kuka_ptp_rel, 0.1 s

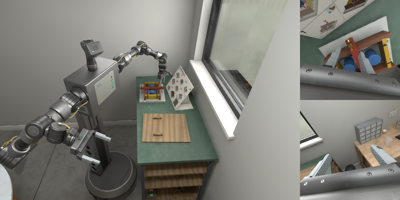R joints -28 79 75 133 -65 -5 -65, 461 -473 556, 93 21 -31, 21 -98 -1, 110. L joints 61 93 -88 80 -63 6 -113, 275 730 142, 0 0 -100, -20 -98 0, 50. Torso joints 927. Base. Camera 853 -840 1229, -33 71 -62, 91 42 0

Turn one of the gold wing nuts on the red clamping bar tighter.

R: PTP_REL {A1 0.28, A2 0.10, A3 -0.19, A4 -0.03, A5 -0.10, A6 0.01, A7 0.09}
L: PTP_REL {A1 5.40, A2 2.40, A3 -2.58, A4 0.94, A5 -2.86, A6 -0.39, A7 -1.76}
